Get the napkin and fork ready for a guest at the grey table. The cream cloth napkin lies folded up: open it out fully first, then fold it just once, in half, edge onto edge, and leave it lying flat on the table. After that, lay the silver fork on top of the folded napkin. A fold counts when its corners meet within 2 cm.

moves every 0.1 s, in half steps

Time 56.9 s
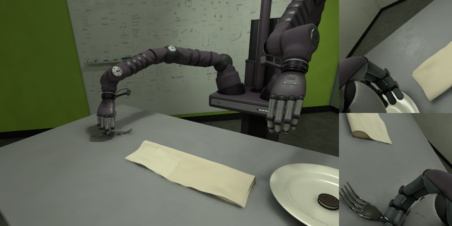C521 R426601470493600500507501400004t515532639i521549640m504551641r488548636l472548621e498525548 L570563384500600500560500580027t515479639i521437641m504437640r487436636l472433621e636469472

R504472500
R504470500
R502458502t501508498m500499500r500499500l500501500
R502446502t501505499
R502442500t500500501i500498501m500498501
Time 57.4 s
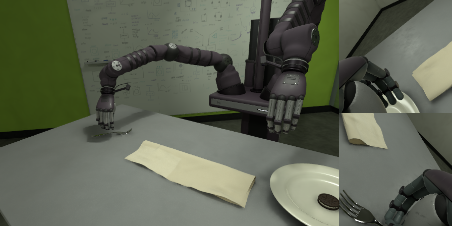C521 R426596470493600500507501400000t515537638i521547639m504548639r488547636l472549621e499521548 L571563384500600500560500580027t515479639i521437641m504437640r487436636l472433621e637469472

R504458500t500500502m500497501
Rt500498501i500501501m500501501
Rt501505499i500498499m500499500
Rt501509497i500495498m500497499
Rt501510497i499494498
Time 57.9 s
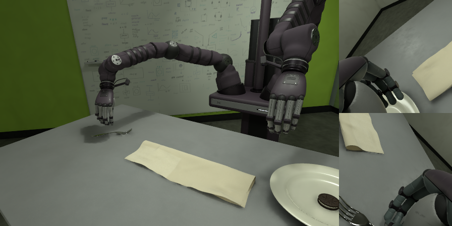C521 R426589470493600500507501400000t515537639i521548641m504547640r488547636l472549621e499519548 L571563384500600500560500580027t515479639i521437641m504437640r487436636l472433621e636469472

Rt501505499i499500500m500497498
Rt500489503i500517504m501490486r501494495l501497498
Rt499468505i500540504m502484465r504482474l502486487
Rt499453502i498551500m504492458r504484454l504478466
Rt501456496i495535497m501501461r502493450l505486453
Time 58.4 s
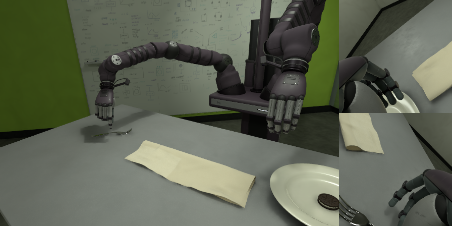C521 R426589470493600500507501400024t514516644i521578646m506531612r491531616l474537611e499519548 L571563384500600500560500580027t515479639i521437641m504437640r487436636l472433621e636469472

Rt502472494i495522495m500503479r500503466l502500463
Rt501484495l501505480
Rm500501496r500502495l500502493
Rr500501498l500500497
hold
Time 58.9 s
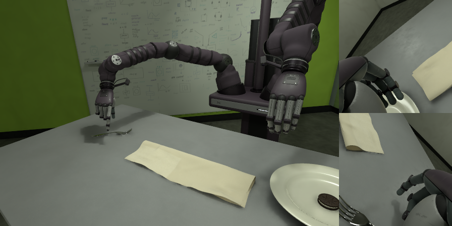C521 R426589470493600500507501400081t516476637i516609640m507535581r492532571l478531563e499519548 L571563384500600500560500580027t515479639i521437641m504437640r487436636l472433621e636469472

hold
hold
hold
R498508502500506498500t499509502i499493500
R492518502500512496500t499518502i499487500
R488526502498516494500i500487500
